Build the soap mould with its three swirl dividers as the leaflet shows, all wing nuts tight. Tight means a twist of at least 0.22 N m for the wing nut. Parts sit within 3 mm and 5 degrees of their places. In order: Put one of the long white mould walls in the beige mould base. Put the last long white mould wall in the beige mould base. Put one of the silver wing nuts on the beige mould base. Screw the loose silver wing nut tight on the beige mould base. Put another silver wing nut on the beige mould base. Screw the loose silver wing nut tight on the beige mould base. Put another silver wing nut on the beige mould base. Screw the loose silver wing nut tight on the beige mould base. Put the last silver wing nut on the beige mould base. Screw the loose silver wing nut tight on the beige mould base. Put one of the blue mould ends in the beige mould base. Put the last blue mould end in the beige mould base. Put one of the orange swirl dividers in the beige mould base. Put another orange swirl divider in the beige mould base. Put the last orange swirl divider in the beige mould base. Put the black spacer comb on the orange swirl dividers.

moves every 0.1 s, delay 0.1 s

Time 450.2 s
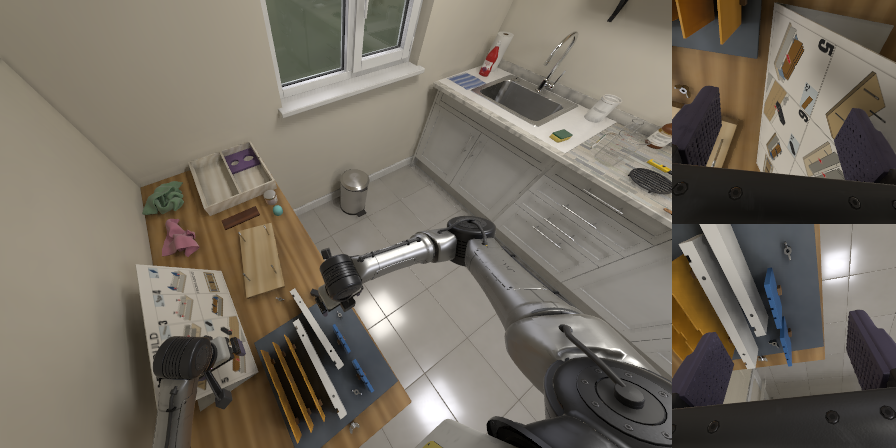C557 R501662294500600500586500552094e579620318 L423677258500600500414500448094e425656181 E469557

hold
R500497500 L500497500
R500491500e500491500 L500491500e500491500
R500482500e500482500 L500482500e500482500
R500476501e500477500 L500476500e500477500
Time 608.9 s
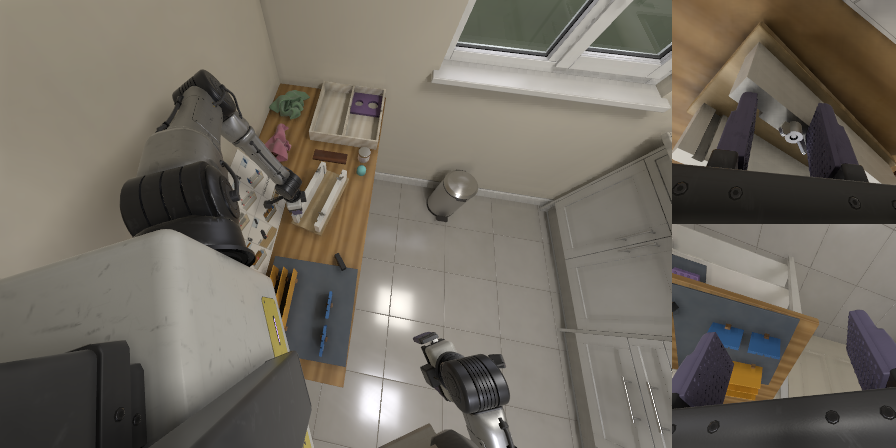C569 R557659223500600500534500406094e566617142 L460718353500600500479500598042e423599366 E570569

L499500507500494501500
L499500502
hold
L500500500500500500460
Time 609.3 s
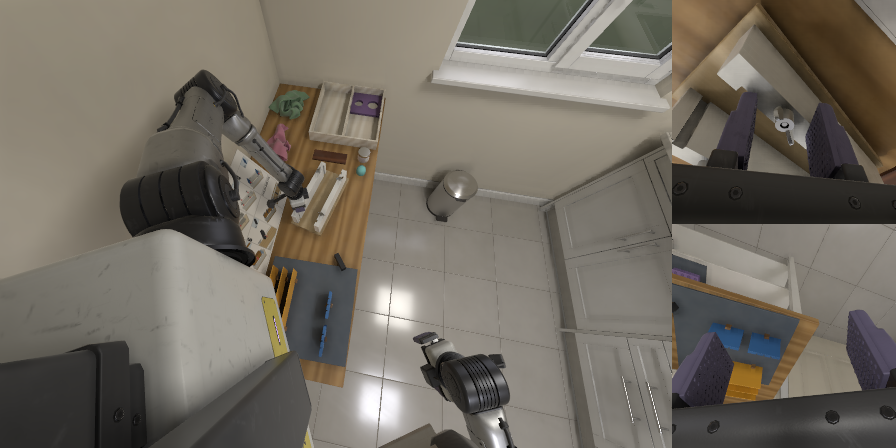C569 R557659223500600500534500406094e566617142 L461718356500600500472500596042e424599366 E570569

L500500500500500500460
L500500500500500500460
hold
L500500500500500500460
hold
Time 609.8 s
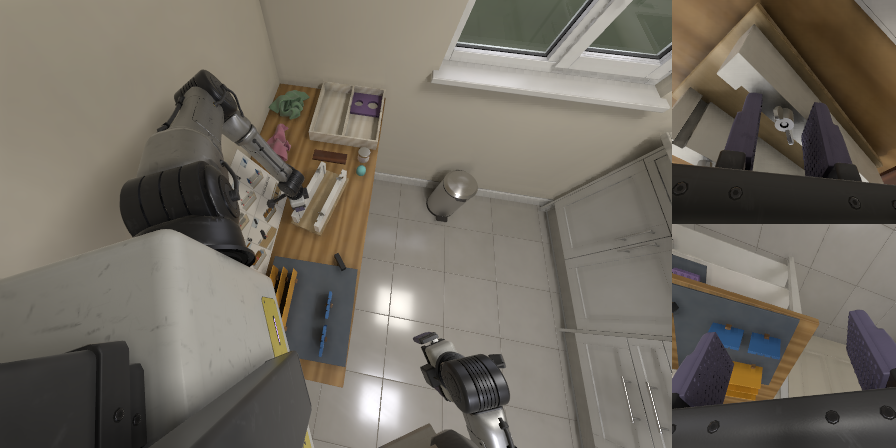C569 R557659223500600500534500406094e566617142 L461718356500600500472500596031e424599366 E570569

hold
hold
hold
hold
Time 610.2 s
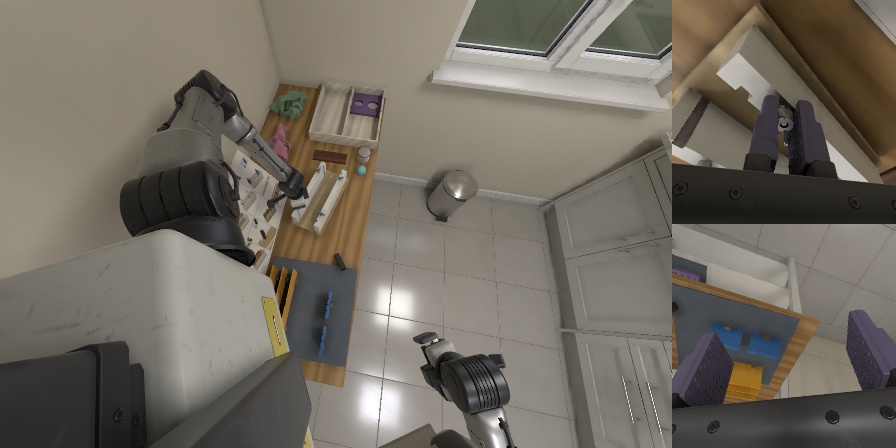C569 R557659223500600500534500406094e566617142 L461718356500600500472500596012e424599366 E570569

L500500500500508500500
L500500500500518500500
L500500500500525500500
L500500500500528499500
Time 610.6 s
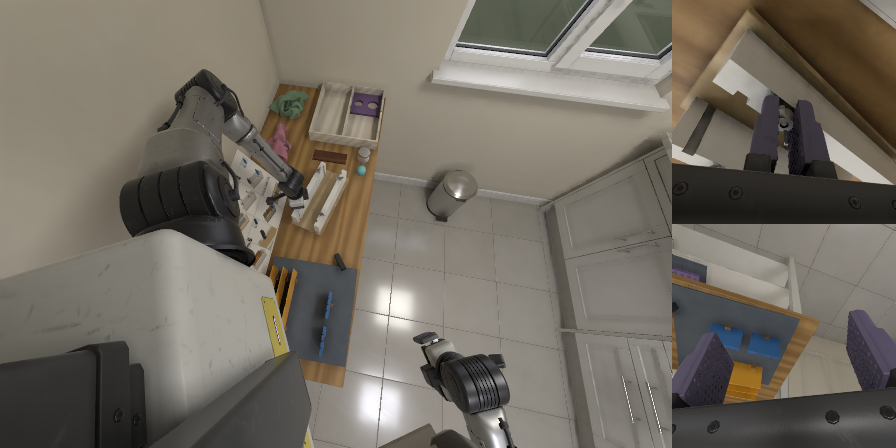C569 R557659223500600500534500406094e566617142 L461718356500600500489500599012e424599366 E570569

L500500500500529499500
L500500500500529500500
L500500500500530500500
L500500500500530500500
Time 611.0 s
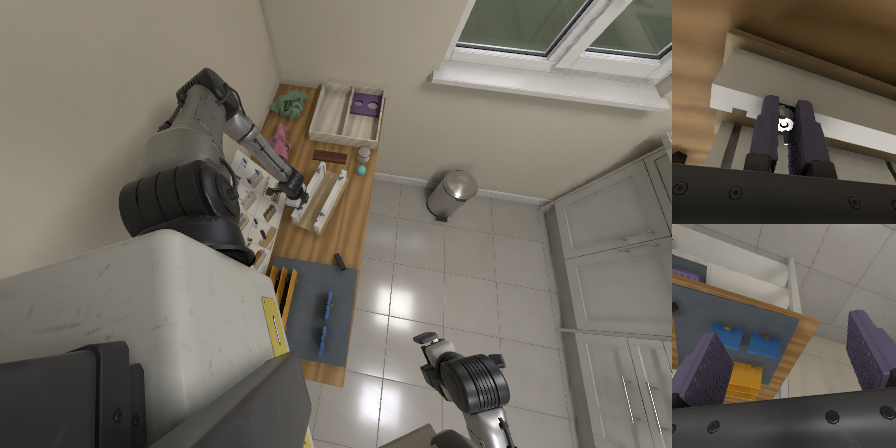C569 R557659223500600500534500406094e566617142 L461718356500600500531500595012e425598367 E570569

L500500500500530500500
L500500500500530500500
L500500500500529500500
L500500500500529500500
